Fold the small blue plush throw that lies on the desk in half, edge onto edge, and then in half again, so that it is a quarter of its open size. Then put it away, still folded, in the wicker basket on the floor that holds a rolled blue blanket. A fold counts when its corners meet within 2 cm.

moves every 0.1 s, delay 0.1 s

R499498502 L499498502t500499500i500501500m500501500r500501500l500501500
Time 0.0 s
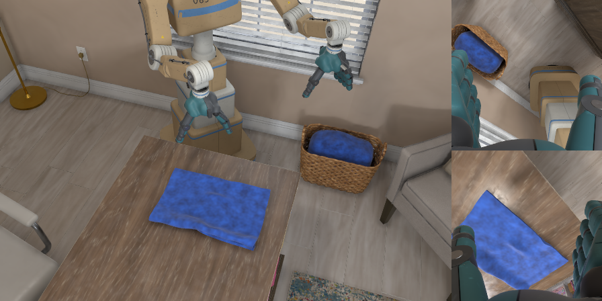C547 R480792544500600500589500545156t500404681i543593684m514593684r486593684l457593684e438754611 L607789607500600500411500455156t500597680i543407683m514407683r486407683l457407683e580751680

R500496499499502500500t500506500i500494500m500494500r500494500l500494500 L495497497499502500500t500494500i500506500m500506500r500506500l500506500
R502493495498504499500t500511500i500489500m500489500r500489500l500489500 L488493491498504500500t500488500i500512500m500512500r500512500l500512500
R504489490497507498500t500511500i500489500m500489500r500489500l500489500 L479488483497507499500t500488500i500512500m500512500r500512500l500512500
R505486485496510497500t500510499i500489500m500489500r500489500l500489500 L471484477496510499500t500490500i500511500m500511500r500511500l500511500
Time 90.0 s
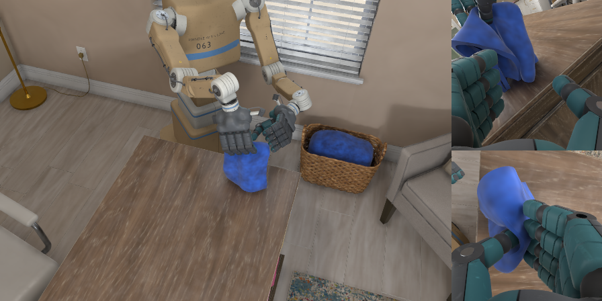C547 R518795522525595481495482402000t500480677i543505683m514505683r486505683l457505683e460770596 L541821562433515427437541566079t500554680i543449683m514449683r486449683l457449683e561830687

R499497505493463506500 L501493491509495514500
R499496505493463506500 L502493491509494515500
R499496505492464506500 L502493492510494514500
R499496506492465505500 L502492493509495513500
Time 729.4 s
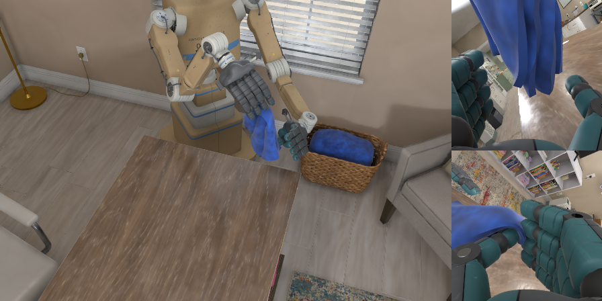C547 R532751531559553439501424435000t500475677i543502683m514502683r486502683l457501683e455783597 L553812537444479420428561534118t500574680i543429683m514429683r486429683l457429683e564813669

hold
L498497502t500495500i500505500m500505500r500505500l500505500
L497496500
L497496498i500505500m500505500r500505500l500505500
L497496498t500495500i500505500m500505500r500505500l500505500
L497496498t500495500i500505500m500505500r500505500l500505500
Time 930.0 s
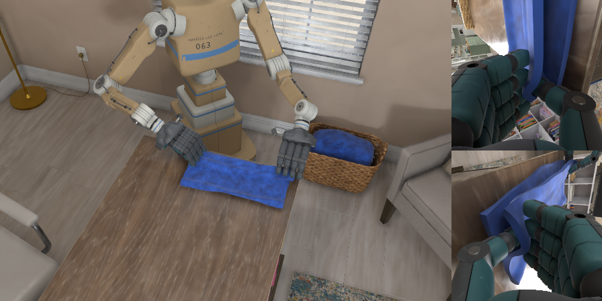C547 R471830545579550465541414469000t500484680i543505683m514505683r486505683l457505683e369812633 L565830525471548417516588545000t500516680i543495683m514495683r486495683l457495683e563802661

hold
L502497502500499499500
Rt500525488 L502497502
hold
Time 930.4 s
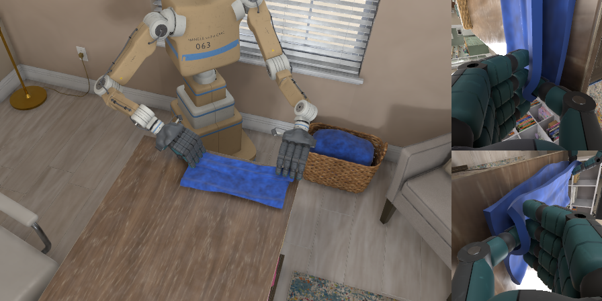C547 R471831545578552465543415469000t500484680i543505683m514505683r486505683l457505683e369812633 L565831525471549417516587546000t500516680i543495683m514495683r486495683l457495683e562802660

hold
hold
R498492501499501498500 L501489501498499500500
R498485499499502494500 L501480500496498501500
R497481498498503493500 L501476499495497501500
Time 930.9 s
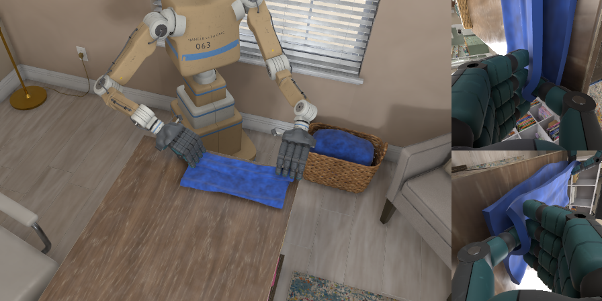C547 R471829545579549464540414470000t500484680i543505683m514505683r486505683l457505683e368810633 L565829524472547416515588545000t500516680i543495683m514495683r486495683l457495683e563802661

R497481497498503493500 L501477498494497501500
R497482496498503493500 L500478495494496501500
R496483493498503493500 L499479493494496501500
R496485491497503494500 L498478491494495501500
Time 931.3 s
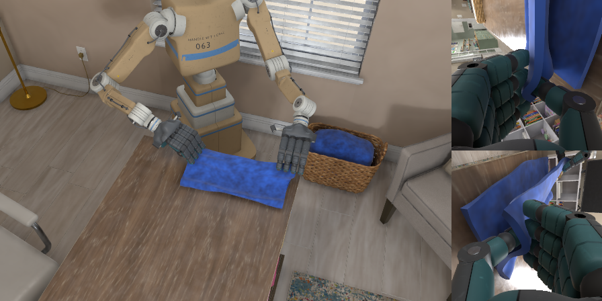C547 R470822542582539459529409471000t500484680i543505683m514505683r486505683l457505683e365807634 L565820522475540412511592538000t500516680i543495683m514495683r486495683l457495683e561803661

R495486490497503495500 L497479490494494501500
R495485490497503495500 L497480490494494501500
R495485489497503495500 L497481489494494501500
R494487486497504495500 L496482488494493500500
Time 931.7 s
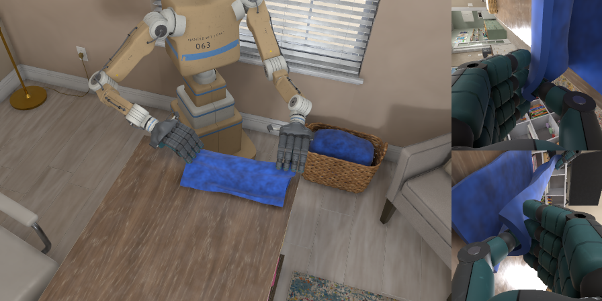C547 R469816537584531454520406473000t500484680i543505683m514505683r486505683l457505683e364806633 L563812516481532407506595531000t500516680i543495683m514495683r486495683l457495683e558802659

R494489484497504495500 L495484487494493500500
R494491483497503495500 L495487486495494500500
R493492482497503496500 L495489486496494500500
R493494481498503497500 L495491486497494500500
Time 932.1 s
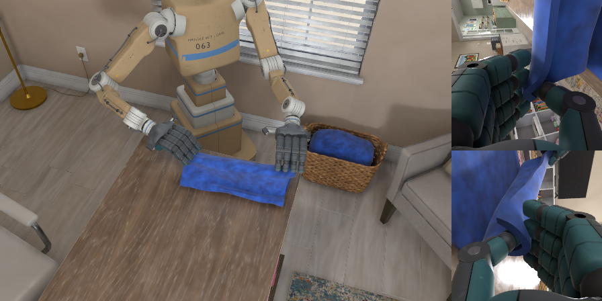C547 R466812529583523450512404476000t500484680i543505683m514505683r486505683l457505683e366807631 L561807509489525404503597525000t500516680i543495683m514495683r486495683l457495683e554797655

R493496482498503497500 L495493487497495500500
R494503485499503498500 L496501491498496500500
R495510489500503500500 L498510497501496500500
R497513495501502502500 L500516503502498500500
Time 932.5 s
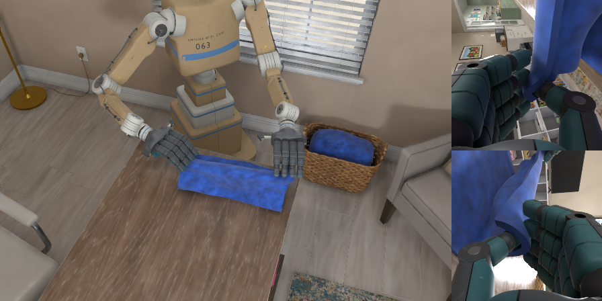C547 R464813521582519446508403478000t500484680i543505683m514505683r486505683l457505683e370809629 L558807503494523403501597523000t500516680i543495683m514495683r486495683l457495683e550788650

R498515500501501503500 L501517507502500499500
R499516504502499504500 L503518511504500499500
R500516508503498506500 L503515514504501500500
R502513513503497507500 L504514518505503500500
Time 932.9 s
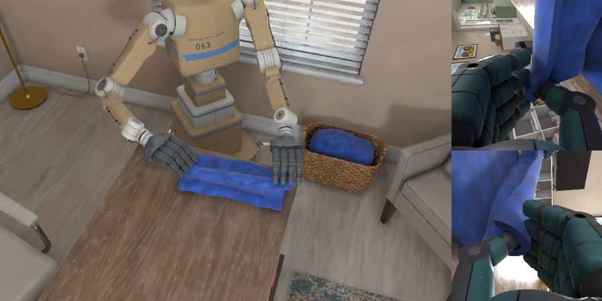C547 R464820521581524447512404476000t500484680i543505683m514505683r486505683l457505683e372811629 L558816503494527404502596527000t500516680i543495683m514495683r486495683l457495683e550784649

R503511517503497507500 L506512521505504499500
R503510519503496508500 L506510522505504499500
R503508520503495508500 L505510521505505499500
R503507521504495508500 L505509521505506499500
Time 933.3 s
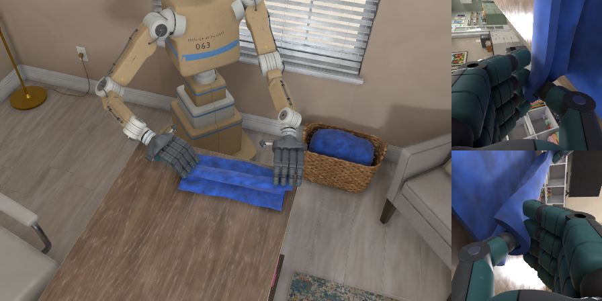C547 R466825527581534453523407473000t500484680i543505683m514505683r486505683l457505683e371811630 L560823509489535407504594534000t500516680i543495683m514495683r486495683l457495683e554794653

R504507521504495508500 L506508521504506499500
R504506521503495508500 L507507521504507499500
R503506521502496507500 L507506521505507499500
R503505521502496507500 L506504521505507499500
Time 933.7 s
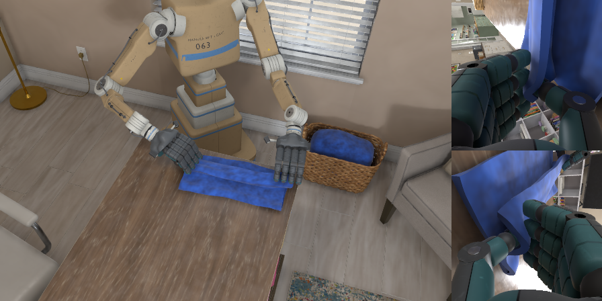C547 R468828536580545460535411471000t500484680i543505683m514505683r486505683l457505683e370811631 L563828516480541411510591540000t500516680i543495683m514495683r486495683l457495683e558799657

R502504519502496506500 L506504519504506499500
R501502512 L504501512502504499500
R499501505501499502500
hold
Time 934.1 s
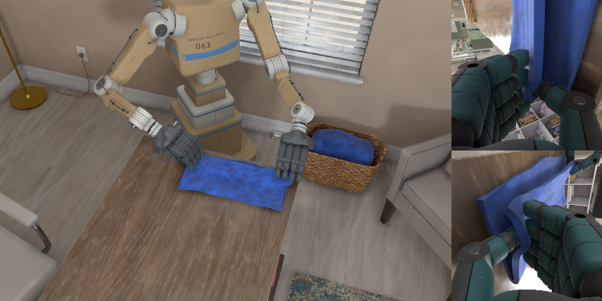C547 R470830542579550464541414471000t500484680i543505683m514505683r486505683l457505683e370811632 L564830521474546415514589543000t500516680i543495683m514495683r486495683l457495683e561801659

hold
R498498502
hold
R498499503 L503498504500500500500
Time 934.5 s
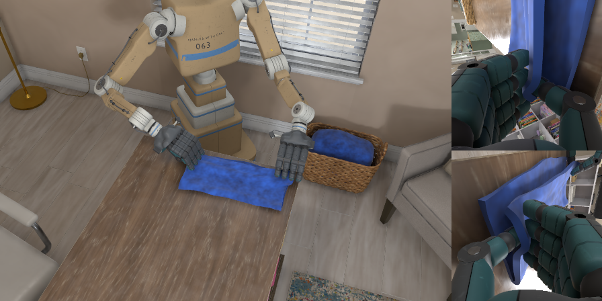C547 R470830542579550465542414470000t500484680i543505683m514505683r486505683l457505683e370811631 L564830521474546415514589544000t500516680i543495683m514495683r486495683l457495683e561801659

R499501505500500501500 L504500507501500500500
R499502507501499502500 L505501509502501499500
R499502508 L505501509502501499500
R499501507500499502500 L504500507
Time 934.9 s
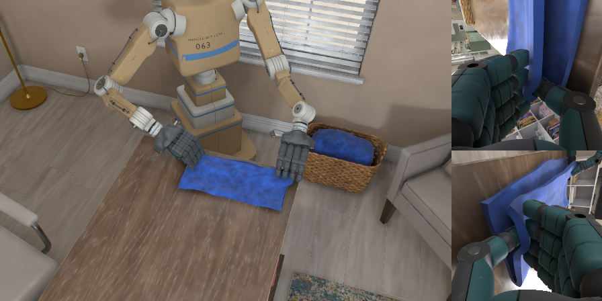C547 R470831543579551466543415470000t500484680i543505683m514505684r486505683l457505683e370811632 L565831523473548416514588545000t500516680i543495683m514495683r486495683l457495683e562801660

L503499505501500499500
hold
hold
hold
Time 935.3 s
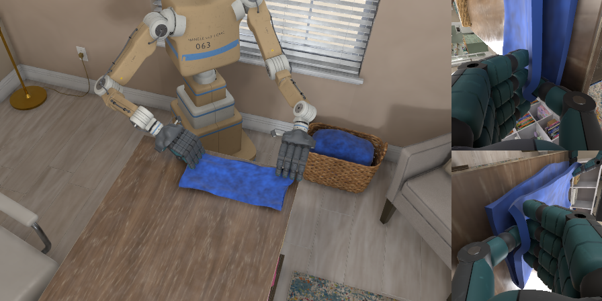C547 R470832544578552466544415470000t500484680i543505683m514505684r486505683l457505683e370812632 L565832524473549417515587547000t500516680i543495683m514495683r486495683l457495683e562801660

R498498502
R499497502t500519490i500494496m500494496r500494496l500494496 L502495502t500480491i500506497m500506497r500506497l500506497
R499496501t500506496i500505499m500505499r500505499l500505499 L502494501t500494496i500495499m500495499r500495499l500495499
R499496501t500495500i500513500m500513500r500513500l500513500 L502494501t500505499i500486500m500486500r500486500l500486500
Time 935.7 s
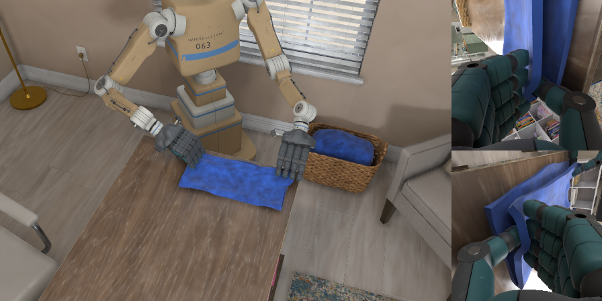C547 R470831544578552466544415470000t500485680i543507683m514507683r486507683l457507683e370812632 L565831523473549417515587547000t500516680i543494683m514494683r486494683l457494683e562801660

R499496501t500491500i500514500m500514500r500514500l500514500 L501494501t500508500i500486500m500485500r500485500l500486500
R501495501t500489501m500513500r500513500 Lt500511502m500487501r500487501
R502494500t500493501m500507500r500506500 L498495502t500507501m500493500r500494500
R502495500m500502500r500502500 L498495501m500498500r500498500
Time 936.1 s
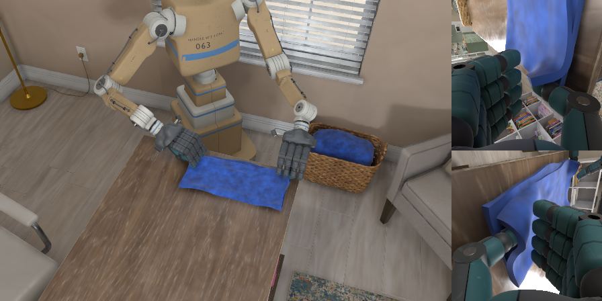C547 R471830544578553467544415470018t500477680i543521683m514521683r486521683l457521683e370811631 L566830523473549417515587547017t500523680i543479683m514479683r486479683l457479683e562800659

Rt500499500 Lt500501500
R500497501 L500496503
R496497502 L504496504
R492497504 L508496504
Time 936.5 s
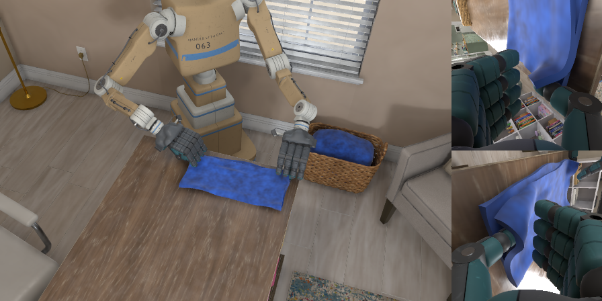C547 R470830544578553467544415470019t500476680i543521683m514521683r486521683l457521683e370810631 L566829523473549417515587547019t500524680i543479683m514479683r486479683l457479683e563799659

R489498505 L509497504
R489499504 L510497505
R489499504 L510498505
R490499504 L510498505
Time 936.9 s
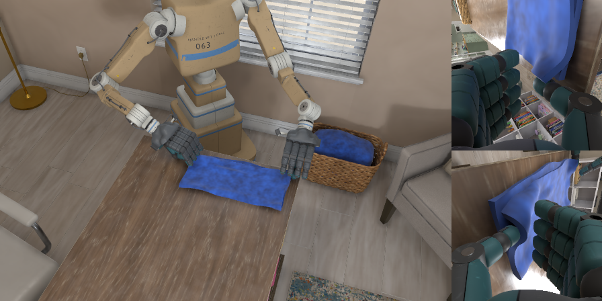C547 R465830545578553466544415470019t500476680i543521683m514521683r486521683l457521683e364806633 L571829523473549417515587547019t500524680i543479683m514479683r486479683l457479683e565797658

R490498504 L509498505
R490498504 L510497505
R490498504 L509497505
R490499504 L509497505
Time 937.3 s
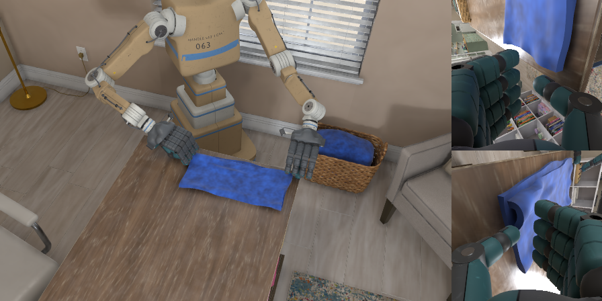C547 R461830546578553466544415470019t500476680i543521683m514521683r486521683l457521683e360802635 L575829523473549417515587546019t500524680i543479683m514479683r486479683l457479683e567794658

R489498504 L509498505
R490497505 L509497506
R492494506500500499500 L506493509499500500500
R494491508 L503490513
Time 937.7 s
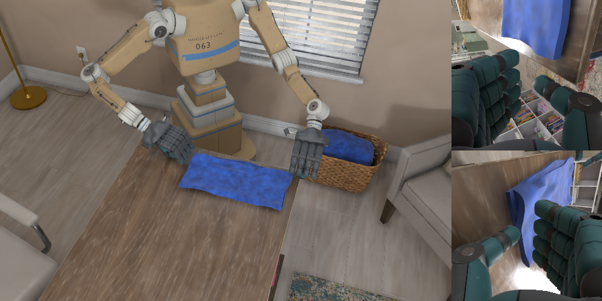C547 R457829548578552467544415470019t500476680i543521683m514521683r486521683l457521683e356797637 L579829524473549417515587546019t500524680i543479683m514479683r486479683l457479683e569793659

R495489509499500499500 L502490515
R496488509 L501490515499501500500
R496489509500500499500 L501490514
R495489508500500499500 L502490514499501501500
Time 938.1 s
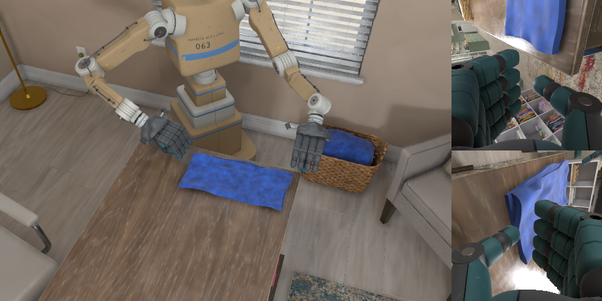C547 R455825551579551466543415470019t500476680i543521683m514521683r486521683l457521683e351788639 L580825530473548417516588545019t500524680i543479683m514479683r486479683l457479683e571801664

R495488508499499499500 L502489513
R496488508499499499500 L502490512
R497492506 L501493508
L500497504
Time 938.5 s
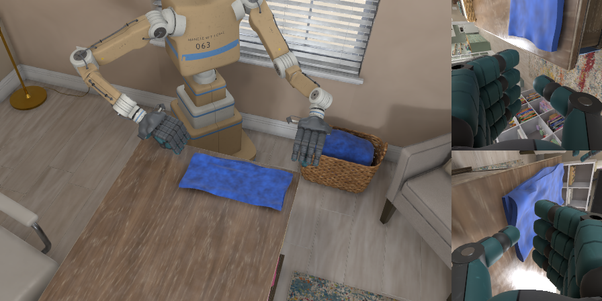C547 R454822554580550466542414471019t500476680i543521683m514521683r486521683l457521683e348780640 L581822534472547417515588545019t500524680i543479683m514479683r486479683l457479683e573804667

hold
hold
hold
hold
hold
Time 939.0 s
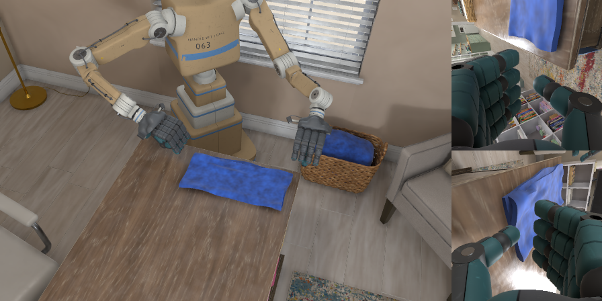C547 R454822553580550466542414471019t500476680i543521683m514521683r486521683l457521683e348780640 L581822534472547417515588545019t500524680i543479683m514479683r486479683l457479683e573804667

R499497503
hold
hold
hold
R502496501500500502500t500504500i500495500m500495500r500495500l500495500 L495500504501500499500t500506500i500494500m500494500r500494500l500494500
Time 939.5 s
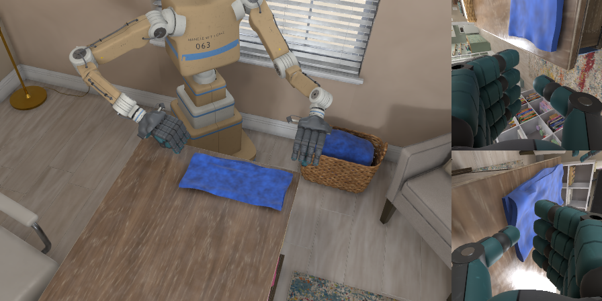C547 R454822554580550466542414471019t500476680i543521683m514521683r486521683l457521683e348779640 L581822534472547417515588545019t500524680i543479683m514479683r486479683l457479683e573804667

R505495500501501504500 L490501506503499499500t500512500i500488500m500488500r500488500l500488500
R507494500501501506500t500504500 L487502507504499499500t500517500i500484500m500484500r500484500l500484500
R507494499501502506500t500504500i500495500m500495500r500495500l500495500 L488502506503499499500t500519500i500482500m500482500r500482500l500482500
R507494499501502506500t500504500i500495500m500495500r500495500l500495500 L489503506503498499500t500521500i500481500m500481500r500481500l500481500
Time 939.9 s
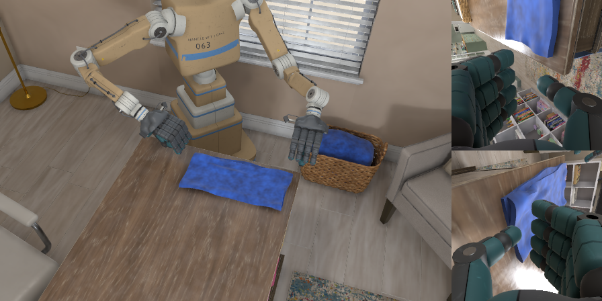C547 R456821553576555466547417470012t500479680i543517683m514517683r486517683l457517683e350782636 L577823536474551418516586549042t500534681i543467683m514467683r486467683l457467683e570808668

R507494500501501506500t500504500 L489502506504498499500t500521500i500481500m500481500r500481500l500481500
R507495500501501506500t500504500i500495500m500495500r500495500l500495500 L488503506504499499500t500522500i500481500m500481500r500481500l500481500
R508496499501502506500t500504500i500495500m500495500r500495500l500495500 L488503505503499499500t500522500i500481500m500481500r500481500l500481500
R509497499502502506500t500504500 L488504505504499499500t500521500i500482500m500482500r500482500l500482500
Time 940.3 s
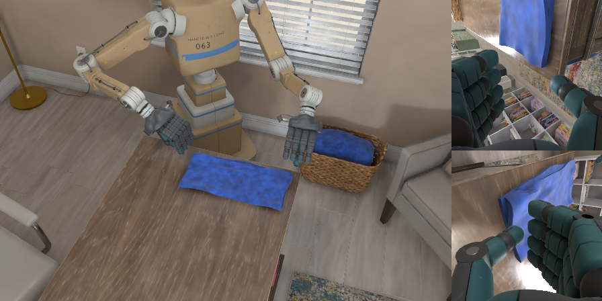C547 R459820552570563466553422467002t500483680i543511683m514511683r486511683l457511683e355787632 L572825538477556420516583553086t500556681i543444684m514444684r486444684l457444684e566811668

R510498499502502506500t500504500i500497500m500497500r500497500l500497500 L489504504504499499500
R510498499502502506500t500504500 L490505503503499500500
R511498499502502506500t500501500i500500501m500500501r500500501l500500501 L489505503503499500500t500505499
R511499498502502507500t500505498i500497499m500497499r500497499l500497499 L489504503504498499500
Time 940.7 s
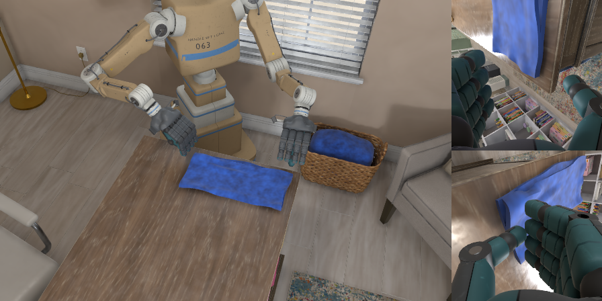C547 R464820551563570467559429463000t500487680i543507683m514507683r486507683l457507683e364796626 L567828539479560423516580558116t500572681i543430684m514430684r486430684l457430684e563812668

R511500498502502507500t500513493i500494497m500494497r500494497l500494497 L489505503504498499500
R512500498502502506500t500521489i500490495m500490495r500490495l500490495 L489506503503499499500
R512500499503502506500t500519490i500492496m500492496r500492496l500492496 L490506503503499499500
R512502499503503507500t500513494i500495498m500495498r500495498l500495498 L491506501503499499500
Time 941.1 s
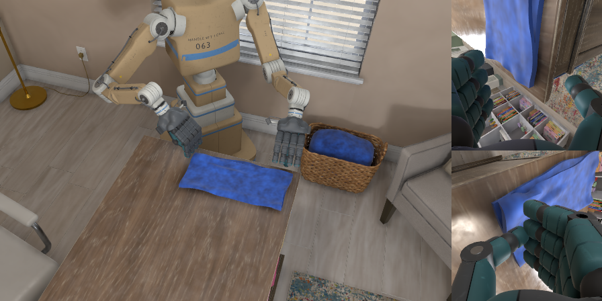C547 R469821549555577468564436458000t500491678i543505682m514505682r486505682l457505682e377805619 L563831540482564426516576562118t500574680i543430684m514430684r486430684l457430684e558813667

R512503499502503506500t500506497i500497499m500498499r500498499l500497499 L492505500503500499500
R512504498502503506500t500501500i500499500m500501500r500501500l500499500 L493506500502500500500
R511504498502503506500t500497501i500501501m500502501r500502501l500501501 L492505499502499500500
R512503499503503506500 L493506499502499499500
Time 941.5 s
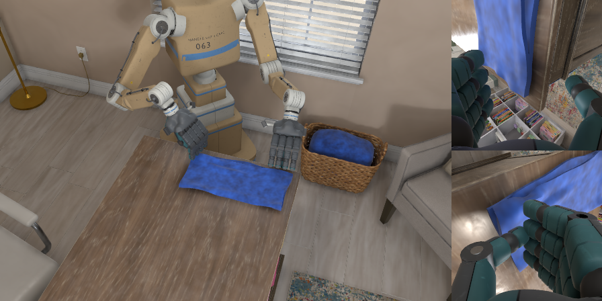C547 R474823548547583469568444453000t500490678i543506683m514506683r486506683l457506683e392812615 L559835539483568428516574566118t500574680i543430684m514430684r486430684l457430684e555813665

R511503499503502505500 L493505500502499499500
R507501500501501503500
hold
hold
